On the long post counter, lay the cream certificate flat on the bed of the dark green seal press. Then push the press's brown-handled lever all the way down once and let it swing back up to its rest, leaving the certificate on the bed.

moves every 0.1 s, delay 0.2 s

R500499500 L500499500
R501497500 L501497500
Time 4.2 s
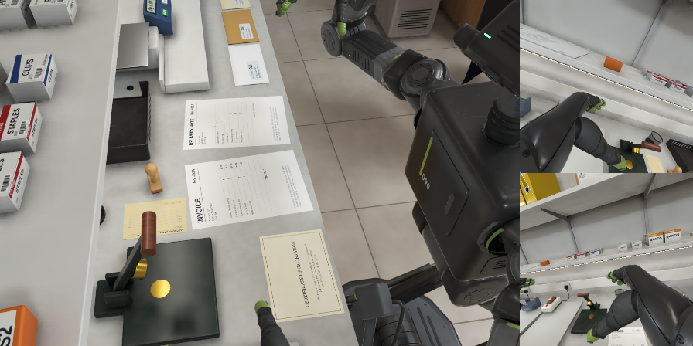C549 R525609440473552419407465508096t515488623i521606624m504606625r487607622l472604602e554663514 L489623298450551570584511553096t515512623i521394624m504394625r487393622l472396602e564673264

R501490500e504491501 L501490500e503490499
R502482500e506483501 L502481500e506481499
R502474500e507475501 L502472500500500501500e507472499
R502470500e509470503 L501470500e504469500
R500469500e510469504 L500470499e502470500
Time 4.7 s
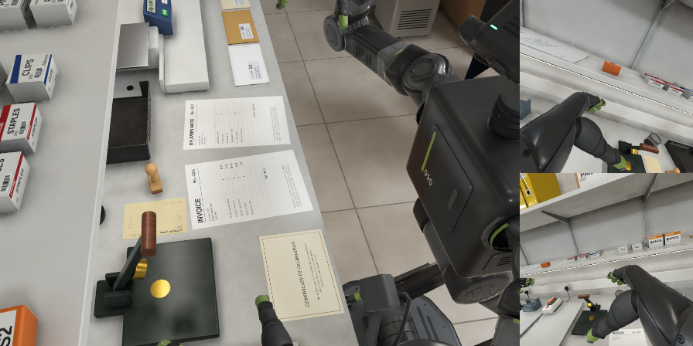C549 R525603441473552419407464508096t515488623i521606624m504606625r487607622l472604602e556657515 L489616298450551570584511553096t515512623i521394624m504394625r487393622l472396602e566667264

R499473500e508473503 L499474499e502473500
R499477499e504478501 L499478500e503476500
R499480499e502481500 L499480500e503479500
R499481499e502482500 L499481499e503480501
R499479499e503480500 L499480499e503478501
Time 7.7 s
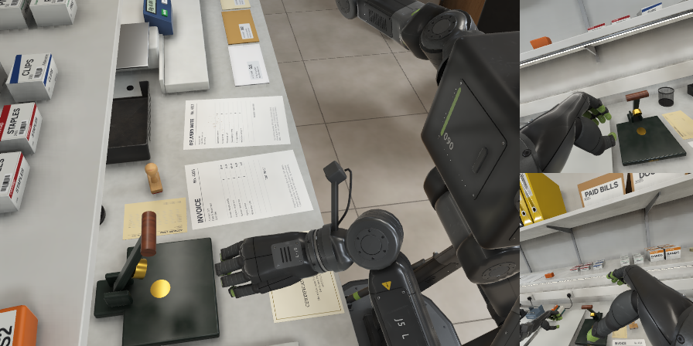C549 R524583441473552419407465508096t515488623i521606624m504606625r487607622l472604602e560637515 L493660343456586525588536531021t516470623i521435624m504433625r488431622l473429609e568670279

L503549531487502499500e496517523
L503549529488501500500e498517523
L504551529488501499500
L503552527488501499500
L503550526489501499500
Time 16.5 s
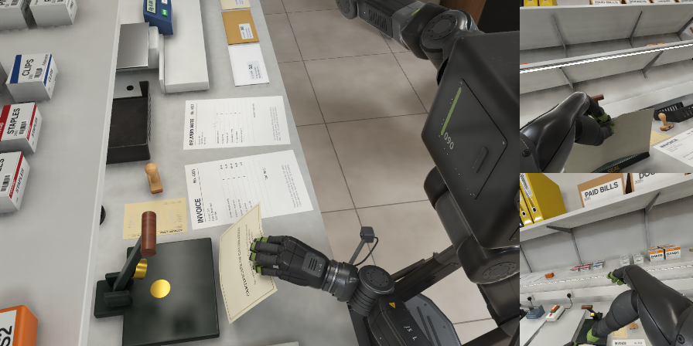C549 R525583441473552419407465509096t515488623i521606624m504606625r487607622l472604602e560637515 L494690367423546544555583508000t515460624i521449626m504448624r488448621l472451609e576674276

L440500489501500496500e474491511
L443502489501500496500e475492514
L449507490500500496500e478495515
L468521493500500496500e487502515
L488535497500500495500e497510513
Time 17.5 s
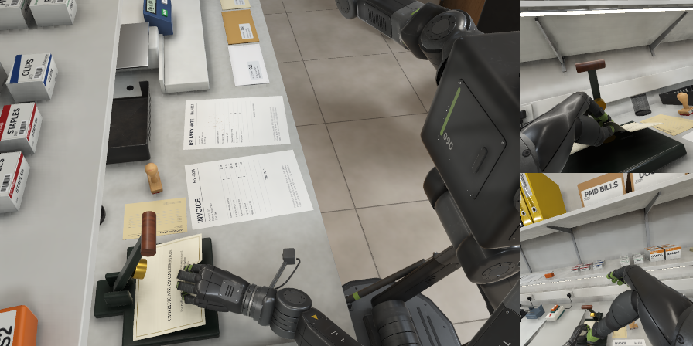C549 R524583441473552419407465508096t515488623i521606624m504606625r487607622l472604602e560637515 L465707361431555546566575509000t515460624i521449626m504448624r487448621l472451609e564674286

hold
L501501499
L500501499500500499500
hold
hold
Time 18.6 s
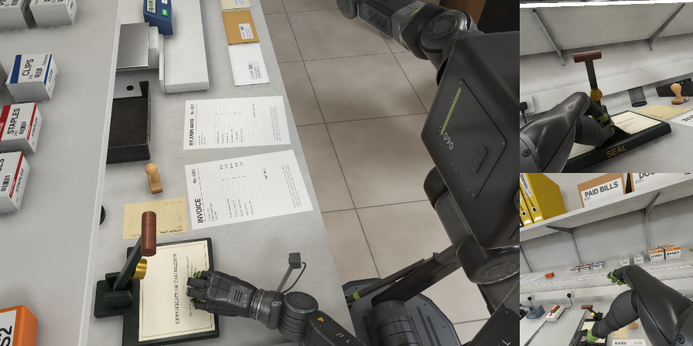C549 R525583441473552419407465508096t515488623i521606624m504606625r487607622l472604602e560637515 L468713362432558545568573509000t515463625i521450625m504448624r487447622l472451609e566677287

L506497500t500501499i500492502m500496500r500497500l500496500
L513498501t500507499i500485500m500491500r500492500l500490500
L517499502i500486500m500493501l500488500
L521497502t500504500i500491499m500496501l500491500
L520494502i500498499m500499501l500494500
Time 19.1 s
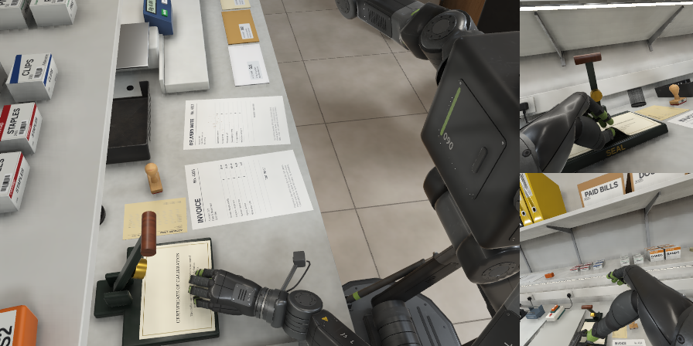C549 R524583441473552419407465508096t515488623i521606624m504606625r487607622l472604602e560637515 L471712363432558545568573509011t515467624i521442627m504440624r487441622l472444609e567677286

L514480502497496500500t500499500e502494492
L508466502493491499500e493489494
L501451501489487496500e482482497
L498445501487487492500e473477501
L492441501487488488500e465470505
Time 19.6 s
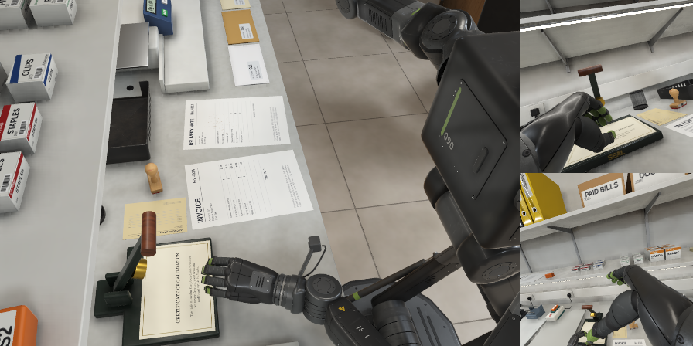C549 R525583441473552419407465508096t515488623i521606624m504606625r487607622l472604602e560637515 L478701363429562534568572511016t515469624i521437625m504438625r487438622l472435609e568674283

L489441501488490485500e460464509
L486440500489491484500e458459514
L486441500489491484500e458456519
L482442499489491483500e460454524
L477446499490492483500e464454527
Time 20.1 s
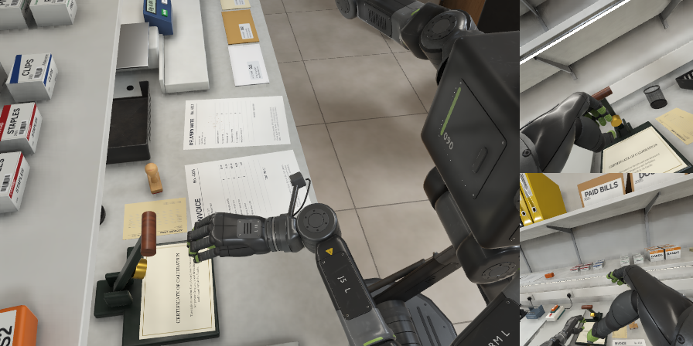C549 R524583441473552419407465509096t515488623i521606624m504606625r487607622l472604602e560637515 L473673363442581508581557511016t515469624i521437625m504438625r487437622l472435609e549657287

L466459498493494483500e470460529
L459475497496496485500e477470529
L462495496499498490500e487485520
L472508496501499495500
L485511496
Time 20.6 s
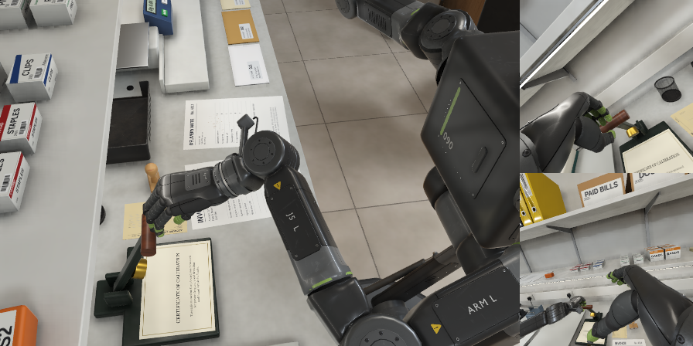C549 R524583441473552419407465509096t515488623i521606624m504606625r487607622l472604602e560636515 L459657362464593494592537514016t515469624i521437625m504438625r487437622l472435609e537641298

hold
L501500499500500501500
hold
hold
hold
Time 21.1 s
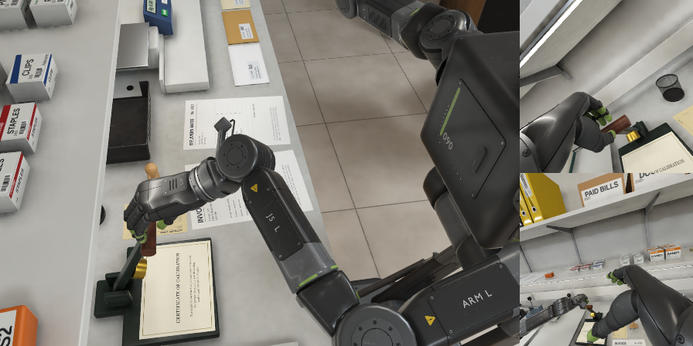C549 R524583441473552419407465508096t515488623i521606624m504606625r487607622l472604602e560636515 L454660361466594495593534514016t515469624i521437625m504438625r487437622l472435609e536641301

hold
L502499499
hold
L502498499
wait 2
L499504499
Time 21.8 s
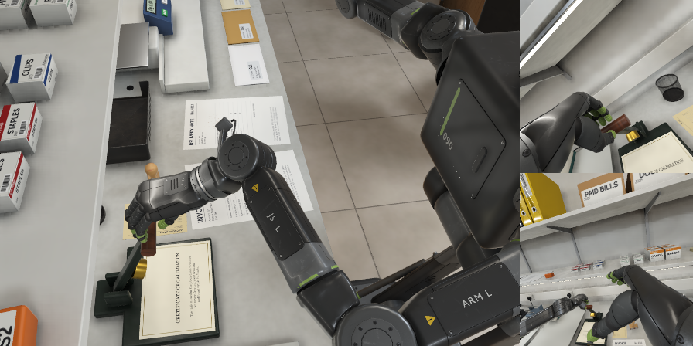C549 R524583441473552419407465508096t515488623i521606624m504606625r487607622l472604602e560636515 L454660361466594495593534514016t515469624i521437625m504438625r487437622l472435609e536641301

L499509499
L505513500
L514513501500500501500
L526519502499500503500
L534526503499500504500
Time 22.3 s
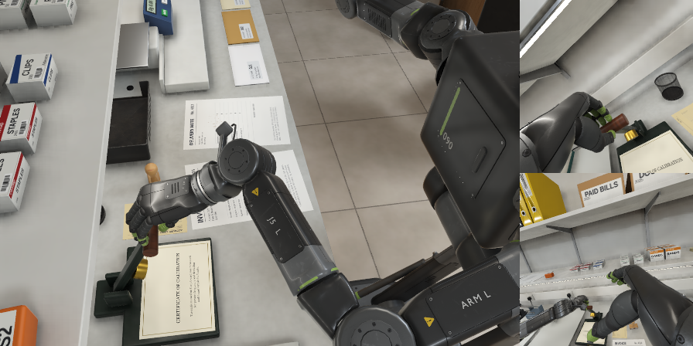C549 R524583441473552419407465508096t515488623i521606624m504606625r487607622l472604602e560636515 L456664361465594495593535514017t515469624i521437625m504437626r487437622l472435609e536643301

L538535504499500505500e513523489
L537541504499500505500i501501500m500502499e514526491
L534547503499500505500m500503499e516528493
L531552503500500504500e517531496
L525554502500500504500m500504499e517530498
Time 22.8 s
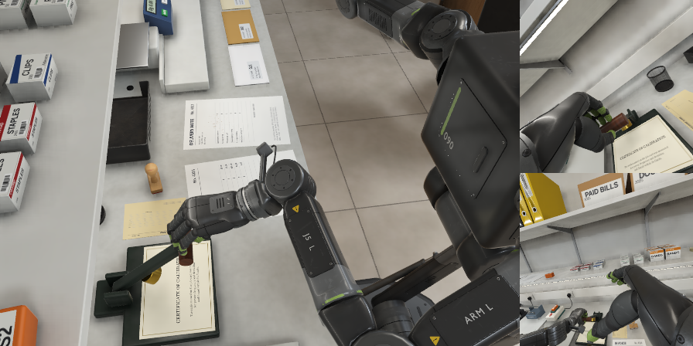C549 R525583441473552419407465508096t515488623i521606624m504606625r487607622l472604602e560636515 L471678364456590493589544513017t515469624i521438625m504436625r487437622l472435609e543654296

L520554502499500504500e516529501
L514551501499500504500e515526503
L510549500500500503500i499500501m501505500e513523504
L505544499500500501500
L502539499500500500500
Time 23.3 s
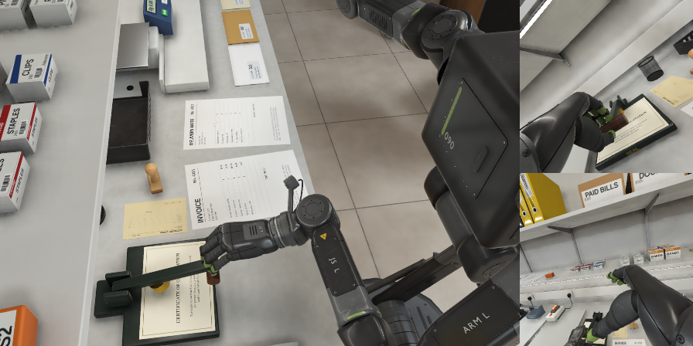C549 R525583441473552419407464508096t515488623i521606624m504606625r487607622l472604602e560636515 L480699365448585492584553513017t515469624i521438625m504436625r487437622l472435609e550666296

L501532499m500507498
L500528498i500503499
L500519498500500498500
Lm500507499
Li500506499m500503500l500501500
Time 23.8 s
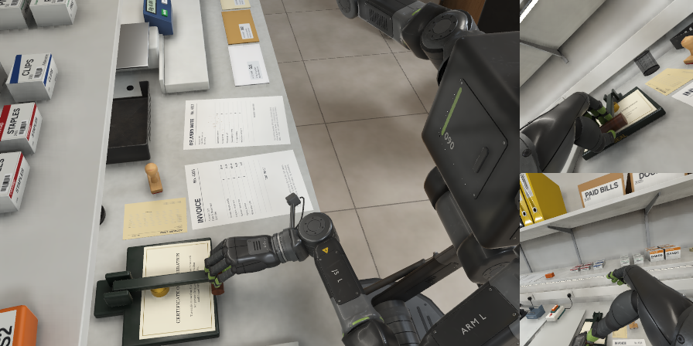C549 R525583441473552419407464508096t515488623i521606624m504606625r487607622l472604602e560636515 L480708365445583492582555513019t515469624i521435626m504435625r487437622l472435609e552671298

Lt501495499i500508498r500502499l500505500
Lt501494499m500503500
L501510498m500503500r500501500
L502500498e498496498
L500484498501500495500m500503500e494489496
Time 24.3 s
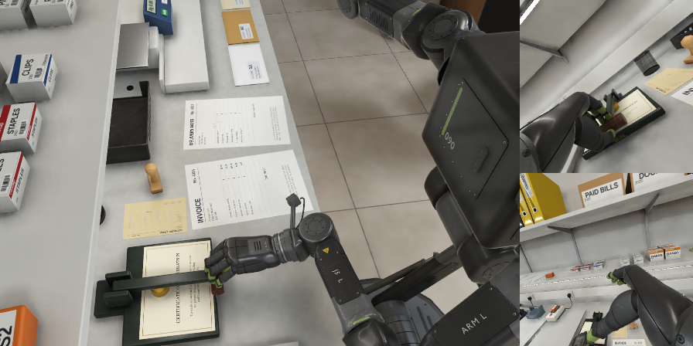C549 R525583441473552419407464508096t515488623i521606624m504606625r487607622l472604602e560636515 L480709365445583492582555512017t515466624i521434626m504434625r487436622l472440609e552671298

L498468497501500494500e490482495
L494458497501500493500e487478495
L489452496501500492500m500504499r501503499e485474497
L483450496501500492500e483471500
L476449495501500492500m500505498e483470502
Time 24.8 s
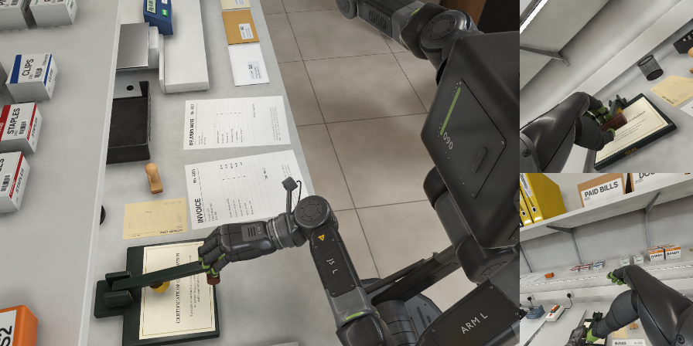C549 R524583441473552419407465508096t515488623i521606624m504606625r487607622l472604602e560636516 L477692365452587493586549513017t516465624i521433627m504433626r487435622l472440609e547662296

L471452494501500493500r500502499e483469504
L467456494501500493500r500501500e483470508
L464462493501500494500e485473510
L463468494501500494500e486475512
L469473494501500496500
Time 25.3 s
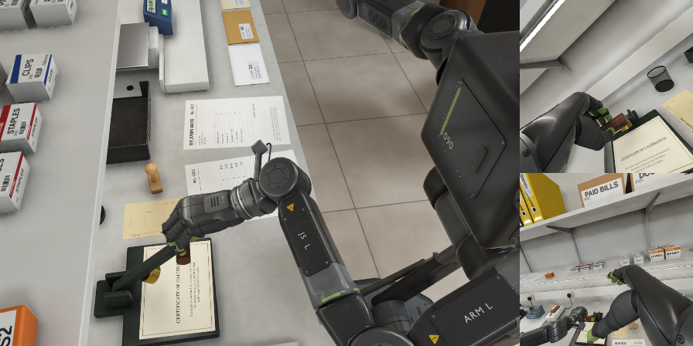C549 R524583441473552419407465508096t515488623i521606624m504606625r487607622l472604602e560636516 L463670363462592494591538514012t516464623i521437626m504437624r488438621l472440609e539648298

L480477496500500497500t499498499l500501500
L492478497t499499500m500500501
L501478499t499506501i500497500r500499500l500495500
L505482499i500496501
hold
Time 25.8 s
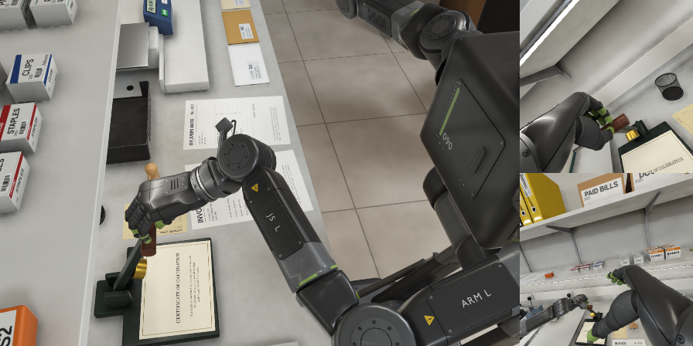C549 R524583441473552419407465508096t515488623i521606624m504606625r487607622l472604602e560636516 L455659361467594494593534514009t515464623i521441624m504438625r488438622l472440609e535640301

Lt500502501
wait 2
L511492500t500506500i500494500m500494500r500494500l501494500
L522485501t500511500i500489500m500488500r500489500l500489500
L537482500500503503500t500516500i500484500m500484500r500486500l500486500e506495484
L547486497500505506500t500518500i500483500m500483500r500484500l500482500e512500474
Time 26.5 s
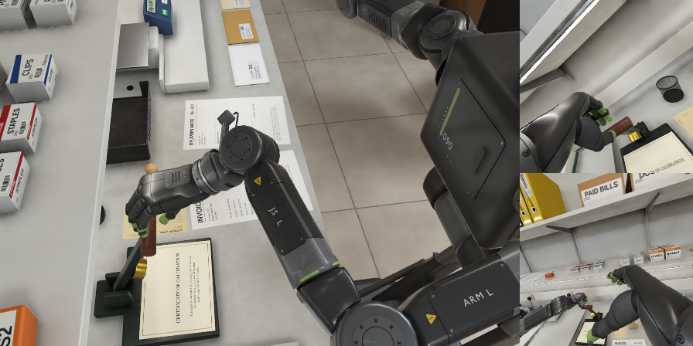C549 R524583441473552419407465508096t515488623i521606624m504606625r487607622l472604602e560636516 L457655362466594494593534514022t515471625i521434626m504435625r488434622l472433609e535638300

L555491494500507509500t500517500i500484500m500484500r500483500l500483499e517505468
L557495493500508510500
L550497494499507509500
L538498495499506506500
L521499497
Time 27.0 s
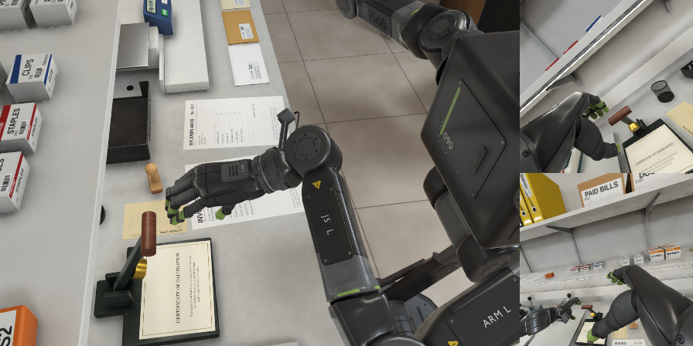C549 R524583441473552419407465508096t515488623i521606624m504606625r487607622l472604602e560636515 L478650361456590498589544506066t514494625i521412626m504412625r488412622l472409609e541640289

L508500498500501501500
hold
hold
hold
L501499499
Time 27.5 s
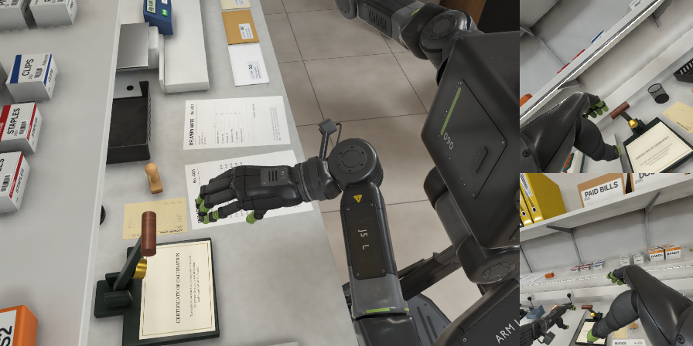C549 R524583441473552419407465508096t515488623i521606624m504606625r487607622l472604602e560637515 L487649360450587499587550501069t514496625i521411626m504411625r488410622l472408608e545642285

hold
hold
hold
hold
hold
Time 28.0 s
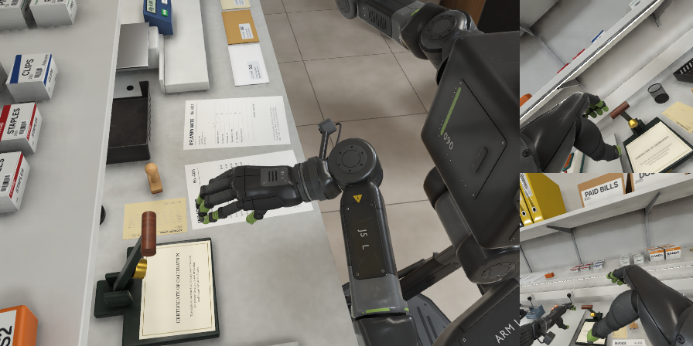C549 R524583441473552419407465508096t515488623i521606624m504606625r487607622l472604602e560636515 L488649360450587499587550501069t514496625i521411626m504411625r488410622l472408608e545642285

hold
hold
hold
hold
hold
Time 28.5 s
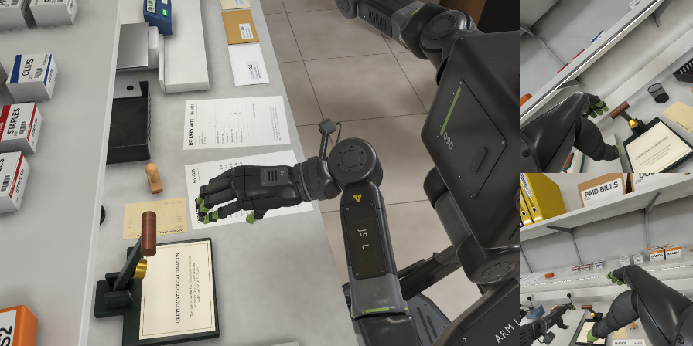C549 R524583441473552419407465508096t515488623i521606624m504606625r487607622l472604602e560636515 L488649360450587499587550501069t514496625i521411626m504411625r488410622l472408608e545642285

done
